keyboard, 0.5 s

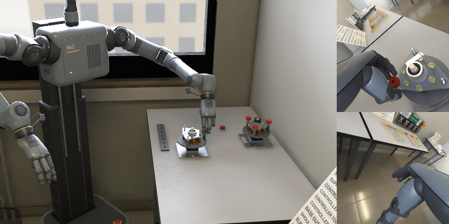R -430 725 1123, 0 100 0, 71 0 -71, 96, tips 17 -13 122, 29 106 123, 6 107 125, -18 107 121. L 179 768 1571, 0 100 1, -9 -1 100, 34, tips 17 -21 124, 26 -72 125, 6 -72 125, -13 -40 66. Base. Camera 883, 1 40 92, 100 -1 0

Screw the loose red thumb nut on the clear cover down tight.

L> r1 s1 q54 x7 thumb 0 -6 -1 index 0 4 -1 middle 0 2 -1
